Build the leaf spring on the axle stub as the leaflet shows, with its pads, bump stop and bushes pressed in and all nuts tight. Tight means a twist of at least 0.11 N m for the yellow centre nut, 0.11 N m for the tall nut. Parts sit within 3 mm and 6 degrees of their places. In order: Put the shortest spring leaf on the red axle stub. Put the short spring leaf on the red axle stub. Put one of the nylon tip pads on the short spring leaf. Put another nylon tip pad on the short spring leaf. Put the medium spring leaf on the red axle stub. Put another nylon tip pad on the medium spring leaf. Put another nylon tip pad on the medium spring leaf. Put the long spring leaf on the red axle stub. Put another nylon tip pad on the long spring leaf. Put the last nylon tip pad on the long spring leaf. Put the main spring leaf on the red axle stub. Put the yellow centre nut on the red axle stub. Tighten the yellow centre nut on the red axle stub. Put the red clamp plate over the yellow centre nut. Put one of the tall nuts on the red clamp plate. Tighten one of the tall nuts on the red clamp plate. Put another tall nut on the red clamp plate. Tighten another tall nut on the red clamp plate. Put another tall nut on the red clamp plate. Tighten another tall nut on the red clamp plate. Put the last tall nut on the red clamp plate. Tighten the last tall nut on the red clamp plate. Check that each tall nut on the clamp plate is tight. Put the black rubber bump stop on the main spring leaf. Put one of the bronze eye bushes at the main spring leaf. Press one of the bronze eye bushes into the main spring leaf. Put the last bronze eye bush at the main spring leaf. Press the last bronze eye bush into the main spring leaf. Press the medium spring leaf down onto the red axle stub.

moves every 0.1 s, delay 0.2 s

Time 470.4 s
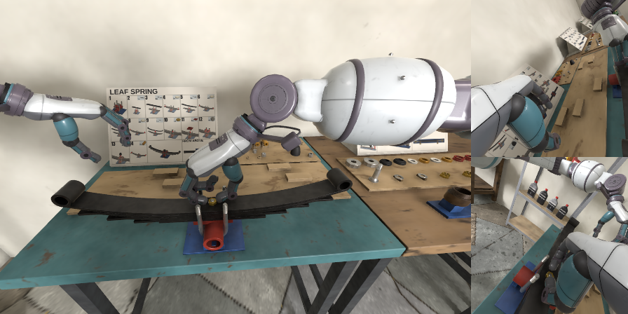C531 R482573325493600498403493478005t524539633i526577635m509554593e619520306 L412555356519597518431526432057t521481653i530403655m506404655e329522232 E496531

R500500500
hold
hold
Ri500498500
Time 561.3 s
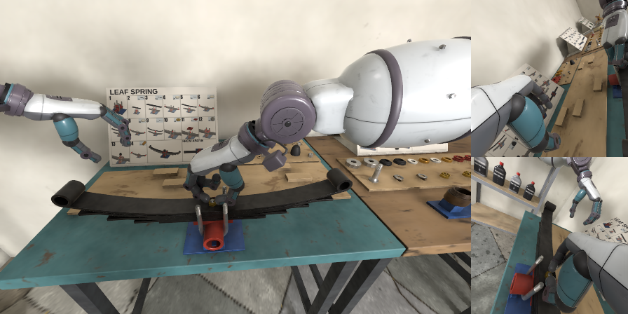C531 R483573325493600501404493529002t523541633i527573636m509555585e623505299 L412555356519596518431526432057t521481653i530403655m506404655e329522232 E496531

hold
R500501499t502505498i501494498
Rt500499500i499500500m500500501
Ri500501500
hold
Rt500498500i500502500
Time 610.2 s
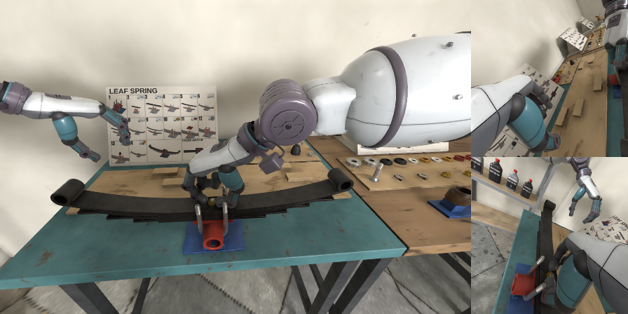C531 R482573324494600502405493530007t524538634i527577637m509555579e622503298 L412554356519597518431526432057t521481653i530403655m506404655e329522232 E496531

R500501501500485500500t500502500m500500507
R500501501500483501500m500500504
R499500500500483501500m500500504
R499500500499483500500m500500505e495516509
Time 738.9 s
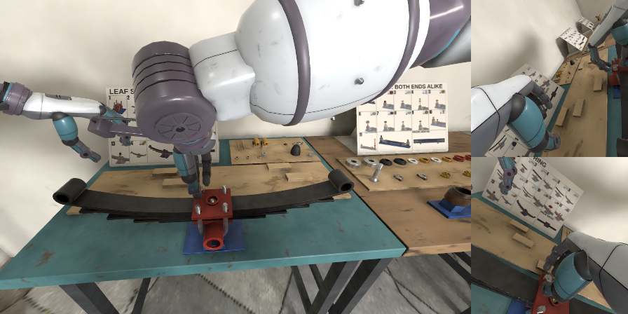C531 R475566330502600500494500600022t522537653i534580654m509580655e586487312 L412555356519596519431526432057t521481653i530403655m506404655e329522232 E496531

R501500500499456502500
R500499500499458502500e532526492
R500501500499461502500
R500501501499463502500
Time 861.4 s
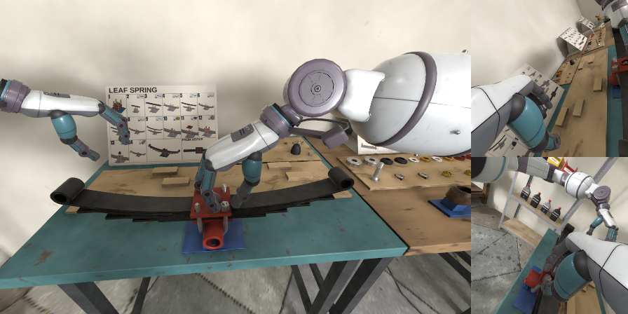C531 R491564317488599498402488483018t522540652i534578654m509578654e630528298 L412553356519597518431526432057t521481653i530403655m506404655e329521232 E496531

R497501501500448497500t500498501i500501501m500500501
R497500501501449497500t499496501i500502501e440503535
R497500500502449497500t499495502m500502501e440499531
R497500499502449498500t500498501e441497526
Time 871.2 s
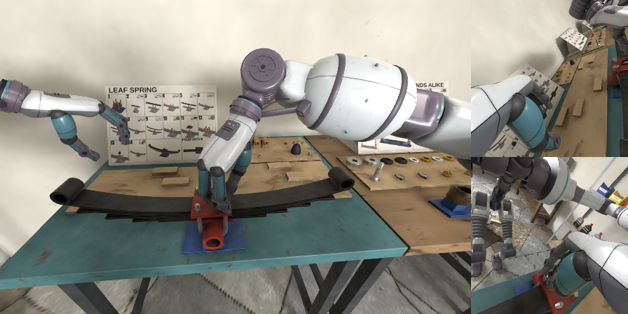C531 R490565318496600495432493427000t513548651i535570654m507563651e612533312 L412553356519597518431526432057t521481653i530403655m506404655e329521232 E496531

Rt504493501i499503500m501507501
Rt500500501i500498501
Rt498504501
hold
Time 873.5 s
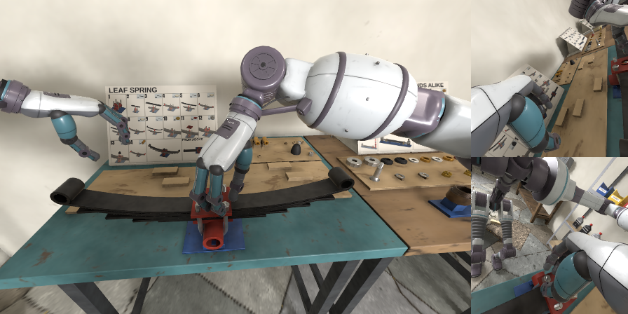C531 R490564317496600495432493427026t521535654i534581655m509581654e612533312 L412553356519597518431526432057t521481653i530403655m506404655e329521232 E496531

R497502500501465499500t500501500i500499500m500498500
R499501500501475499500t500501500m500499500
R500502500500486499500t500505499i499498500m500498500
R500503500t501513497i499494498m500495498
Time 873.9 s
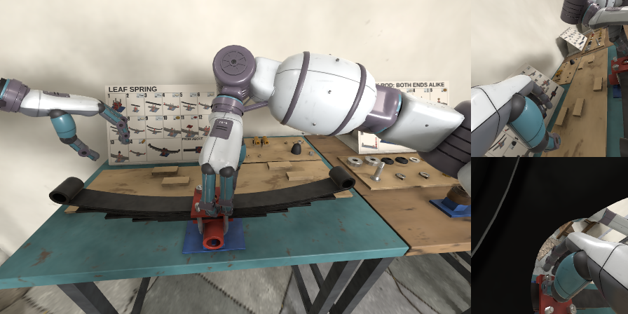C531 R490564317498600495476494403019t522539652i534577654m509580654e598533320 L412553356519597518431526432057t521481653i530403655m506404655e329521232 E496531

R500503500t500498501i500501500m500499501
R500502500501500499500m500500501
Rt500494501
Rt500497500
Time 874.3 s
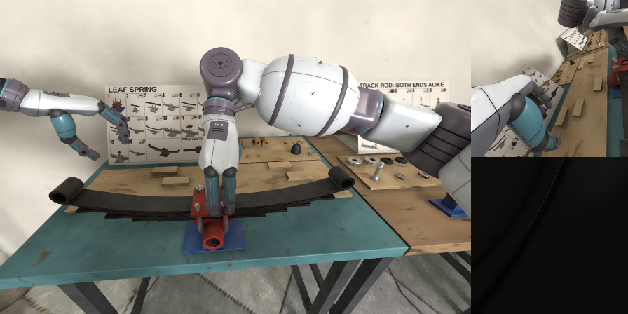C531 R490565317499600494488494401012t522542652i533574654m509577653e593534322 L412553356519597518431526432057t521481653i530403655m506404655e329521232 E496531

hold
R500501500
Rt500503500i500497500m500497500
Rt500504500i500495500m500495500
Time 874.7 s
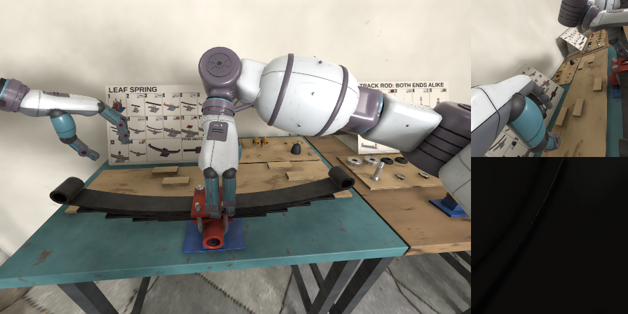C531 R490565317500600496488496401020t521537653i534578655m509578654e593534322 L412553356519596518431526432057t521481653i530403655m506404655e329521232 E496531

Rt500504500i500495500m500495500
Rt500504500i500495500m500495500
Rt500504500i500495500m500495500
Rt500504500i500495500m500495500
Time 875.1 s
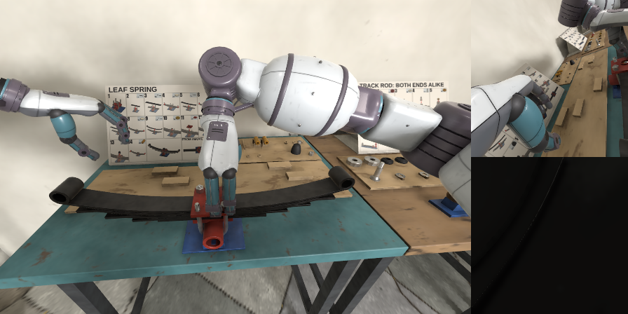C531 R490565317500600495488495401013t522540653i534574655m509574655e593534322 L412553356519597518431526432057t521481653i530403655m506404655e329521232 E496531

Rt500505500i500494500m500495500
Rt500501500i500494500m500495500
Rt500507498i499496498m500497498
Rt501514495i498494497m500494496
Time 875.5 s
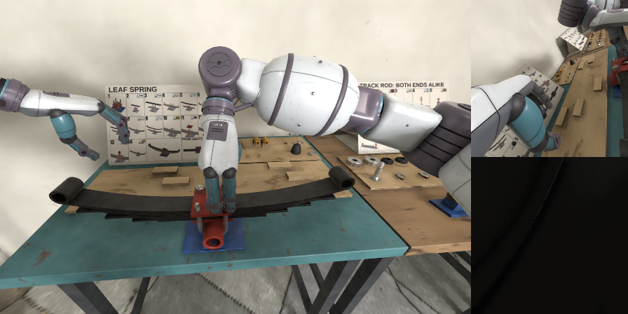C531 R490565317500600495488495401004t522543653i534569655m509568655e593534322 L412553356519597518431526432057t521481653i530403655m506404655e329521232 E496531

Rt502522493i498492496m499491495
hold
hold
Rt502518494
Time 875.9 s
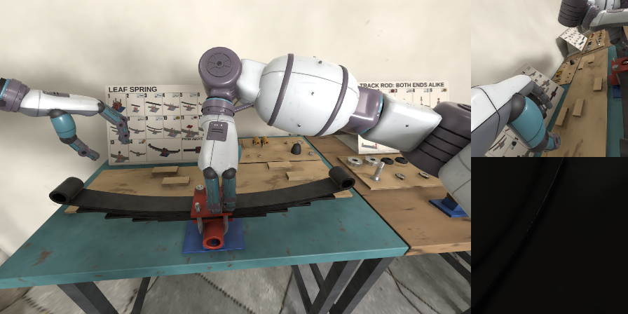C531 R490565317500600495488495401000t522546652i533564654m509566654e593534322 L412553356519597518431526432057t521481653i530403655m506404655e329521232 E496531

hold
Rt501510497i499496499m500496498
Rt500501500i500499500m501500500
Rt500500499i500501500m500501500
Rt500499500i500502500m500503501
Rm500503500
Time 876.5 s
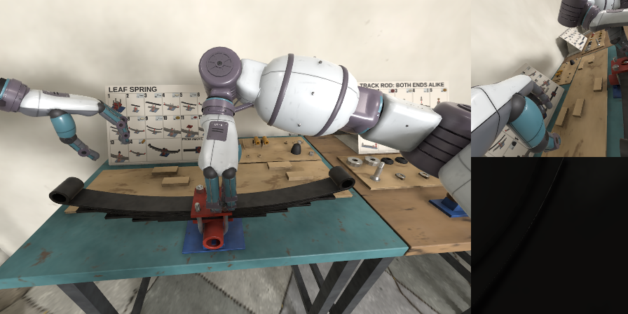C531 R490565317499600495488495401000t521545653i534564654m508565653e593534322 L412553356519597518431526432057t521481653i530403655m506404655e329521232 E496531

Rt500499500i500503500m500503500
Rt500497500i500506500m500506500
Rt500494499i499510500m500510500
Rt500495500i499509501m501509501
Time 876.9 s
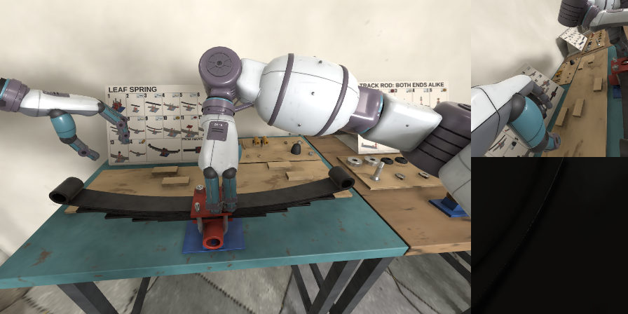C531 R490565317500600495488495401005t521543653i534567654m508568654e593534322 L412553356519597518431526432057t521481653i530403655m506404655e329521232 E496531

Rt500497500
Ri500503500
Rt500501500i500501500
Rt500501500i500501500
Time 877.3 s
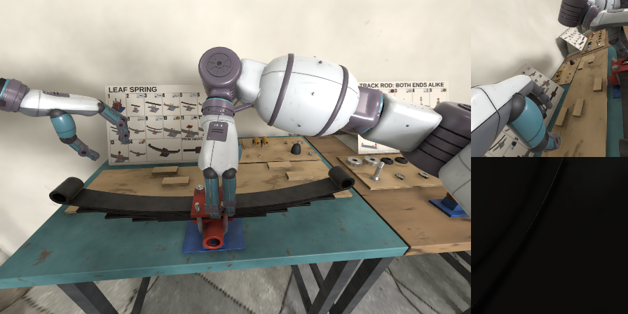C531 R490565317500600495488495401020t521537653i534577654m509578655e593534322 L412553356519596518431526432057t521481653i530403655m506404655e329521232 E496531

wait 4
R500502500
hold
hold
R500503500i500499500m500498500
Rt500504500i500495500m500495500
R500504500m500495500e501499499
Rt500504500i500495500m500495500
Rt500504500i500495500m500495500
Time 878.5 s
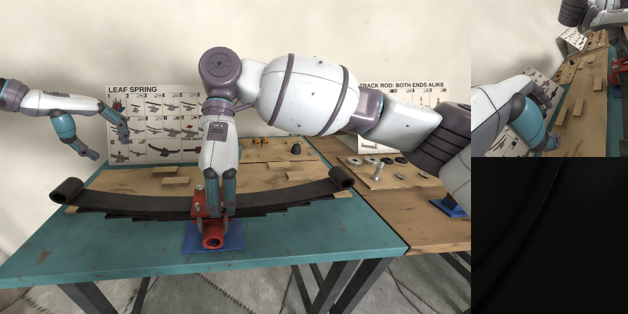C531 R490565317500600496488496401015t521539653i534575655m509575655e593534322 L412553356519597518431526432057t521481653i530403655m506404655e329521232 E496531

Ri500495500m500494500
Rt500504500i500494500m500494500
Rt500505500i500494500m500494500
Rt500505500m500496499
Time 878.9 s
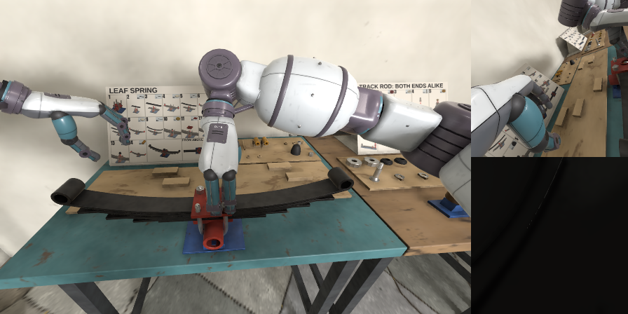C531 R490566318500600496488496401006t521542653i534570655m509569655e594534322 L412554356519596518431526432057t521481653i530403655m506404655e329522232 E496531

Rt500506500m500499499
Rt501508499
Rt500509499
Rt501509497i498495498m500496498
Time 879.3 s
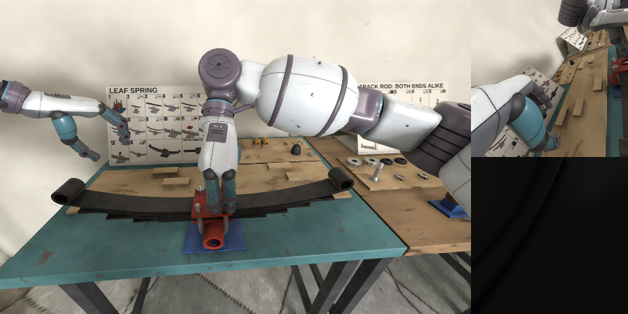C531 R490566318500600496488496401003t521543654i535567656m508567655e594534322 L412554356519596518431526432057t521481653i530403655m506404655e329522232 E496531

Rt501515495i497491497m500493497
Rt502520493i497490496m500490496
R501504499i498490497
hold
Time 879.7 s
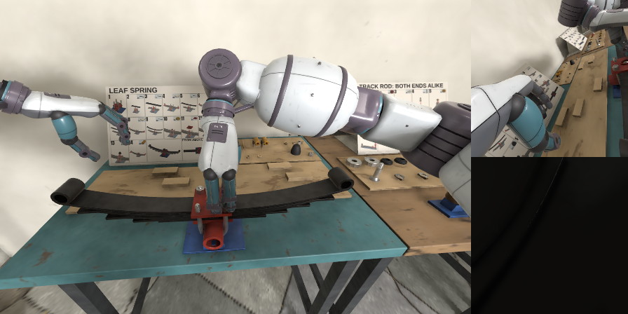C531 R490566318500600496488496401000t521546653i534564655m508565654e593534322 L412554356519596518431526432057t521481653i530403655m506404655e329522232 E496531

Ri497491497
hold
hold
hold
hold
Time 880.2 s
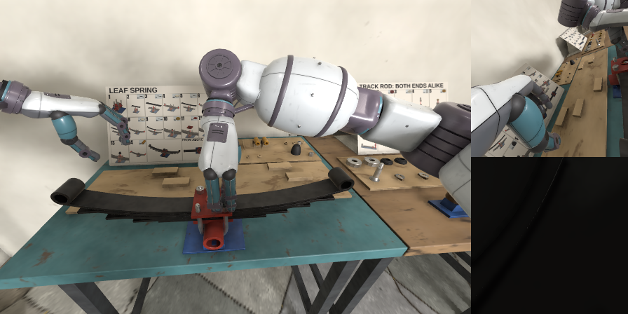C531 R490566318499600495488495401000t521547653i535563655m509563654e594534322 L412554356519596518431526432057t521481653i530403655m506404655e329522232 E496531

Ri497493497
Ri497491497
hold
Ri497491496
Ri497491496m499494497
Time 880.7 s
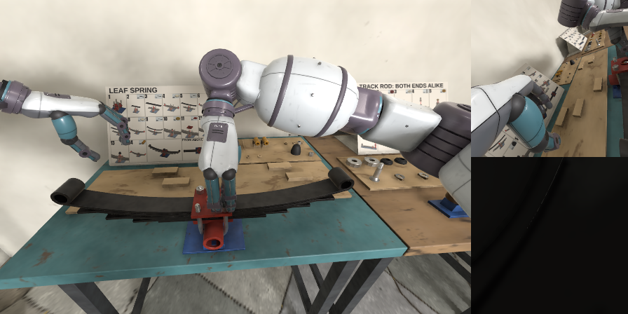C531 R490566318499600495488495401000t521547653i534564655m509563654e594534322 L412554356519596518431526432057t521481653i530403655m506404655e329522232 E496531

Rt502519494
hold
Ri497492497
hold
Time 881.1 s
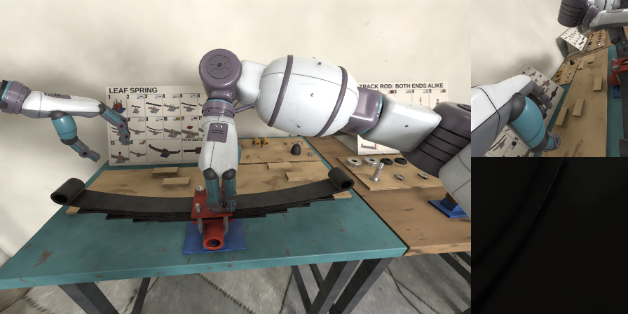C531 R490566318499600495488495401000t521547653i535563655m508563654e593534322 L412554356519596518431526432057t521481653i530403655m506404655e329522232 E496531

hold
hold
Ri497491497m500493497
hold
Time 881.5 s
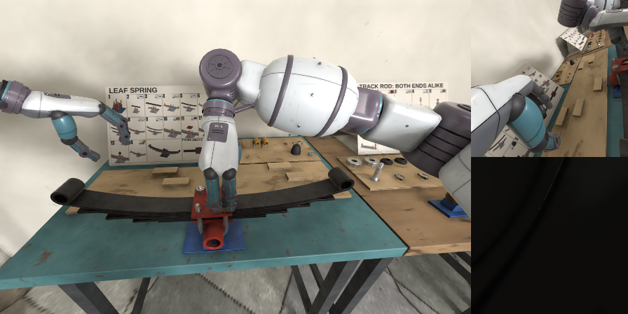C531 R490566318499600495488495401000t522547654i535563655m508563654e594534322 L412554356519597518431526432057t521481653i530403655m506404655e329522232 E496531

Rt501516494
R502503497t500508497i498495498m500502500
R500502496501499500500t500499500i500501500m500505501
R499501495t500497501i501507501m500508503
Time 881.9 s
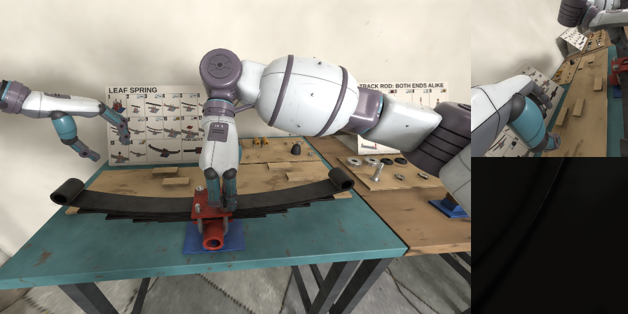C531 R490566318500600496488496401000t522550653i534560654m507554650e594534322 L412554356519597518431526432057t521481653i530403655m506404655e329521232 E496531

R499500494t500496501i501507501m500509504
Rt499497500i500508501m501510504
Rt499497500i500508501m501512505
Rt499495499i500511500m501517505
